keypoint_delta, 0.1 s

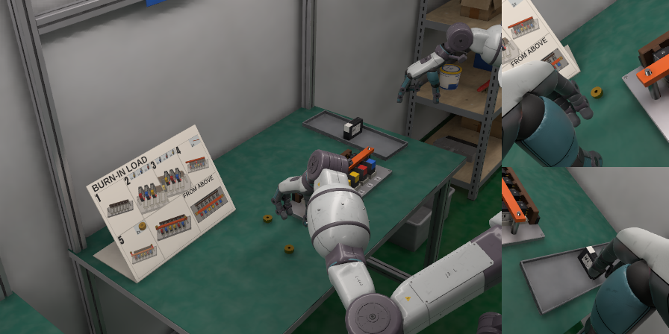R 557 993 1970, 0 100 0, -99 0 12, 72, tips 21 -5 154, 21 120 155, 9 55 92. L 94 1078 1416, 1 100 0, 76 0 -65, 47, tips 22 -25 154, 33 -92 155, 9 -92 155. Base. Camera 1176, -2 54 84, 100 3 0

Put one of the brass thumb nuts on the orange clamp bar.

R500500500496500501504500500i500500500m500500500 L481520469496500504505500496t500496499i500505499m500504499 B500500500
